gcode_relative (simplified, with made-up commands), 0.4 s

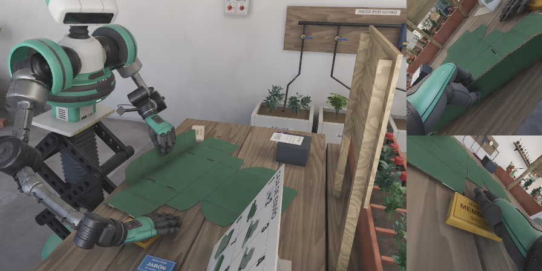R 505 -388 742, 13 28 -95, 41 86 31, 30, tips 56 104 74, 27 143 97, 4 154 102, -17 145 98, -40 123 85. L 373 -36 838, 9 -2 -100, -94 33 -9, 0, tips 16 -40 124, 21 -53 125, 4 -52 124, -13 -50 121, -28 -51 109. Base. Camera 906 -1038 1406, -32 86 -41, 94 35 0

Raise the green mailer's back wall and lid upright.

T1 G91 G1 X0.0 Y0.0 Z0.0 A0.0 B0.0 C0.0 S30.3
T2 G91 G1 X2.7 Y-1.2 Z24.0 A0.0 B0.0 C-3.2 S0.0
